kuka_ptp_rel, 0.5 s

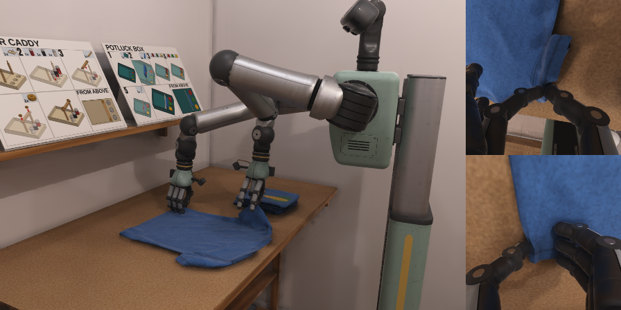R joints 84 -14 -117 29 -68 17 57, 660 22 819, 6 2 -100, 14 99 3, 29, tips 0 -24 145, 23 22 146, 0 22 146, -23 22 147. L joints 107 6 -118 121 -68 3 -77, 368 48 885, 2 14 -99, -13 -98 -14, 0, tips 0 11 144, 23 -78 145, 0 -6 144, -23 -77 145. Torso joints 735. Base. Camera -13 1365 1363, 33 -92 -22, -94 -34 4

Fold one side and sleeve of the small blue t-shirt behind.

R: PTP_REL {A1 -0.28, A2 -0.97, A3 -0.78, A4 -1.78, A5 0.19, A6 1.39, A7 -0.36}
R: GRIP(14.3)
R: SET_thumb({thumb_x 0.0, thumb_y 5.8, thumb_z 1.0})
R: SET_index({index_x 0.0, index_y -3.9, index_z 0.1})
R: SET_middle({middle_x 0.0, middle_y -6.9, middle_z 0.2})
R: SET_ring({ring_x 0.0, ring_y -6.2, ring_z 0.0})
